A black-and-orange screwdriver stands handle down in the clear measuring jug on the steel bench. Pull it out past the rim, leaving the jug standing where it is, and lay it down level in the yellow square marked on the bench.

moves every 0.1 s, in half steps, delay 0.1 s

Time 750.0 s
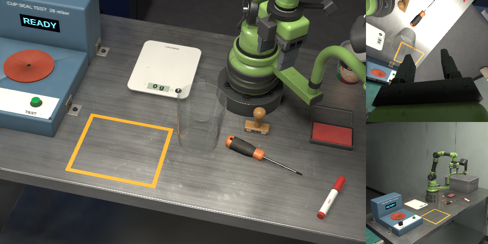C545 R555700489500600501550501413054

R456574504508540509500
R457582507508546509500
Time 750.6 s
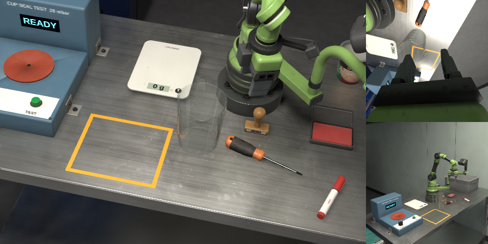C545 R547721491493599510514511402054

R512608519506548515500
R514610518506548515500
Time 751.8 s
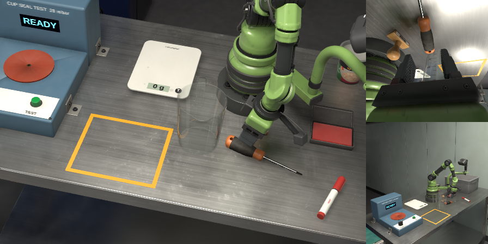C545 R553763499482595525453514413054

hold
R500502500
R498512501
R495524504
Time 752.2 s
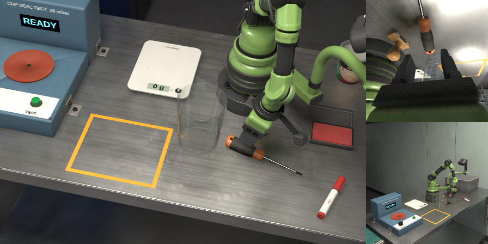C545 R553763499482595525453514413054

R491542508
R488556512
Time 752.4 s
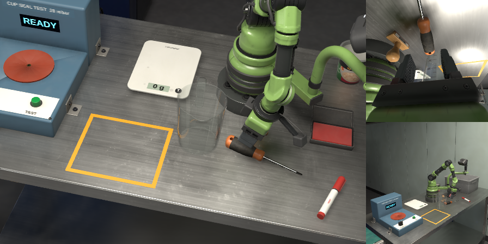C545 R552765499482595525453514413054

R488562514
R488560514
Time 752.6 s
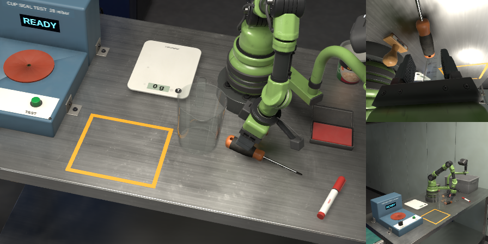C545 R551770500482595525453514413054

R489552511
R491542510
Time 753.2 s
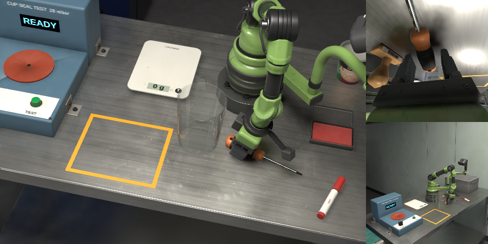C545 R549780503482595525453514413054

hold
R500500500500502500460
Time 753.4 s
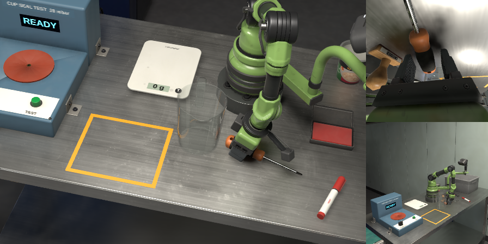C545 R549781503482595525453514413054

R500500500500502500460
R501500502500500500460
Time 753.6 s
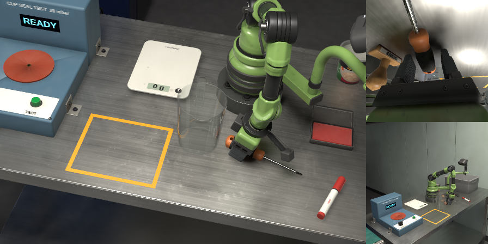C545 R549781503482595525452514413042

R500500500500500500468
hold
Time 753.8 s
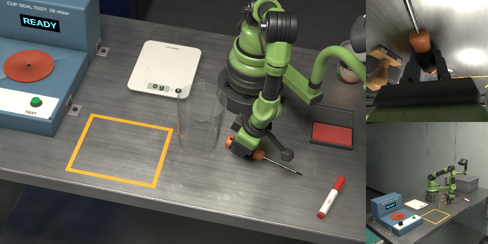C545 R549781503483595525452514413031

hold
hold
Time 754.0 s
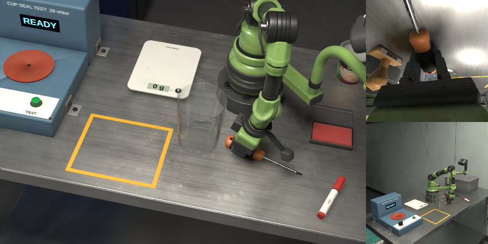C545 R549781503483595525452514413031

R500490500
R502478499
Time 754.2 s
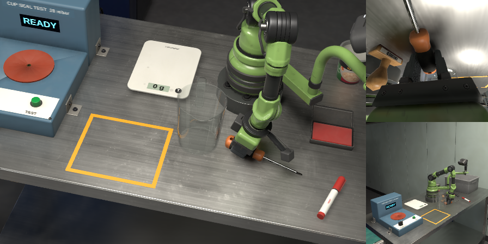C545 R549780503482595525452514413031

R508456492498502501500
R514438483
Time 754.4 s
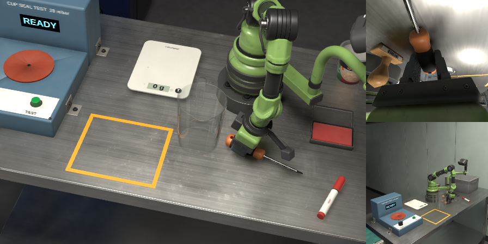C545 R550777502482595525452513413031

R522422471498506501500
R525418461498508501500
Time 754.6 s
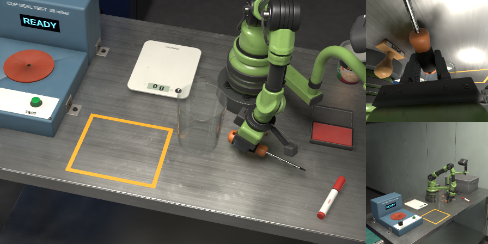C545 R551770499482595524450512414031

R522428460498508501500
R514446468498506501500
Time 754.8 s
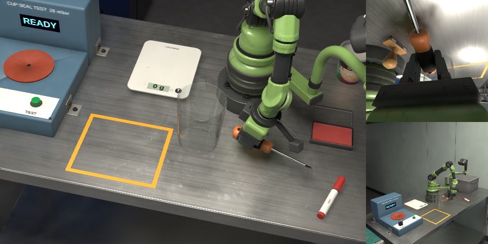C545 R553765497482595524449512415031

R508466479
hold
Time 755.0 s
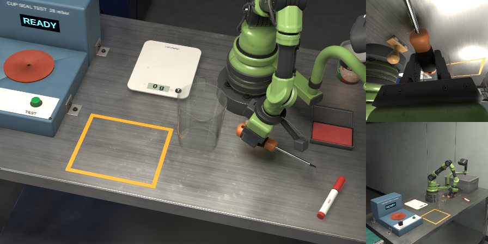C545 R554761494482596524448511416031

hold
hold
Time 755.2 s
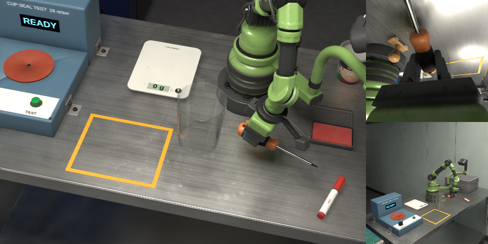C545 R554761494482596524447511416031

hold
R499484487500502500500
R496466476498506501500
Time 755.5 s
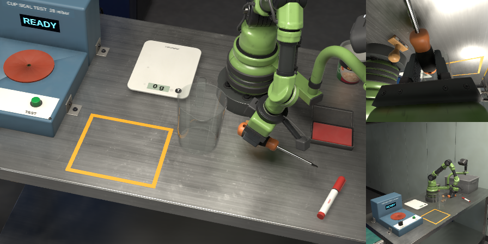C545 R554761494482596524447511416031

R482438458498510501500
R464420446496514502500
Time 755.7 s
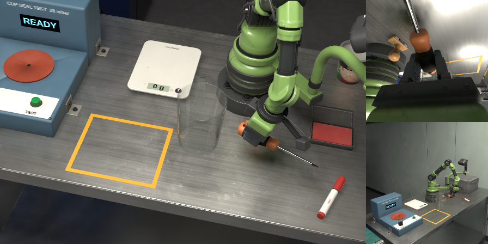C545 R554757492483596524446511417031

R437410444494516502500
R413412454495518504500
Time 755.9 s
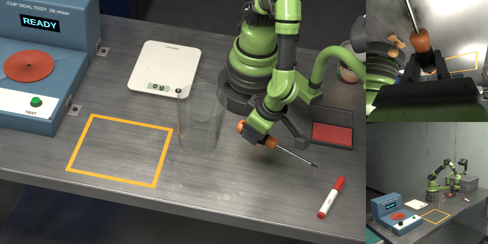C545 R549749486484596523442510419031

R392422470495518504500
R376438484495518504500
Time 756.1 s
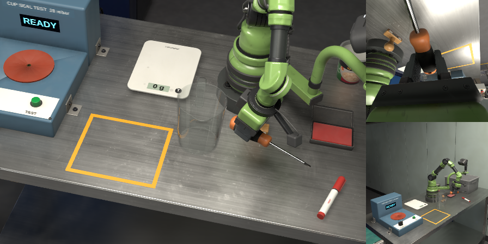C545 R541742483484596523437508423031

R366458501495516504500
R358480515495516504500
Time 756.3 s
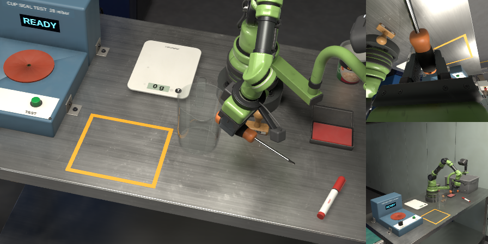C545 R530738482485596522433506426031

R358502528496516506500
R362520537498514505500
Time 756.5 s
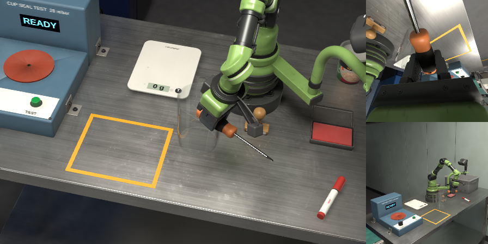C545 R521737484485596522431505428031

R368536548498512505500
R376548555497512503500
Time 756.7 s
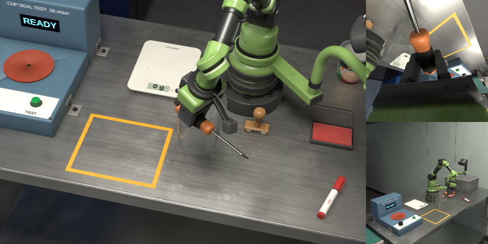C545 R510739487484596522428504431031

R384560558497512503500
R391568560497512503500
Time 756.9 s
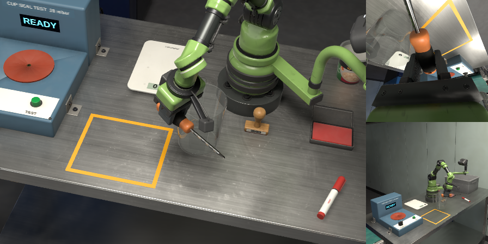C545 R500742492485596522425503433031

R396574562497510503500
R400576562497508503500
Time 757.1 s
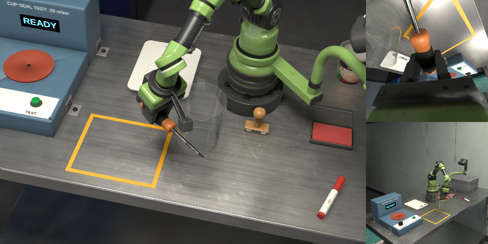C545 R489750498485596521423502437031

R407580562496508502500
R416584558498506501500
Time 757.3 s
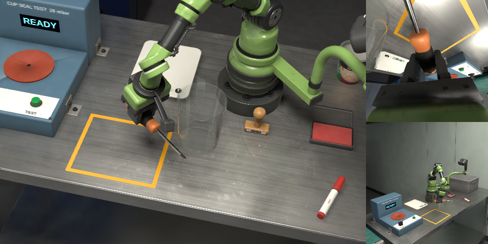C545 R483754502485597521422501438031

R427584553499506503500
R436582545499504503500
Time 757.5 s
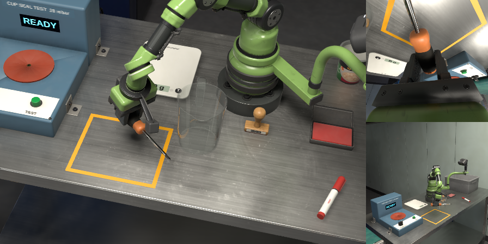C545 R477761506485597521420501440031

R448576537
R458570529
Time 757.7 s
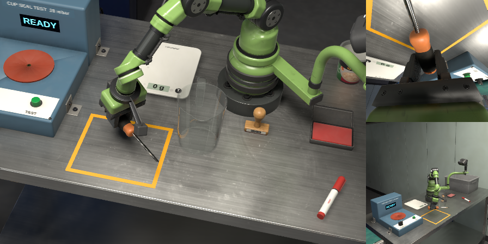C545 R470769511485597521419500441031

R472560521
R479552513
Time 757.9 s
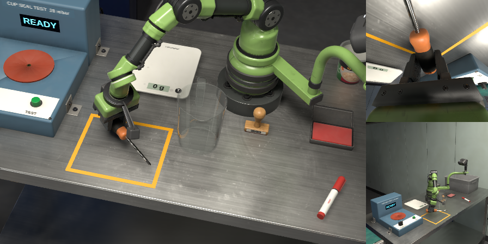C545 R468773512485597521419500441031

R491538508500502500500
R495528504
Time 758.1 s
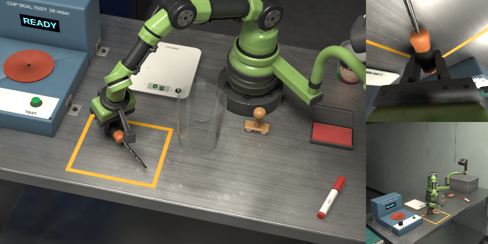C545 R467777513485597521419500441031

hold
R498508501
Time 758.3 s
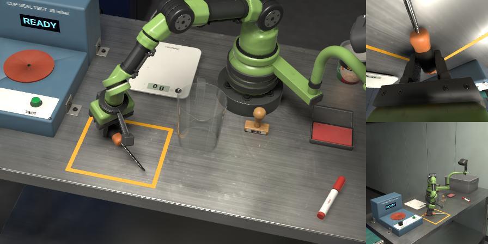C545 R466779514485597521419500442031

hold
hold
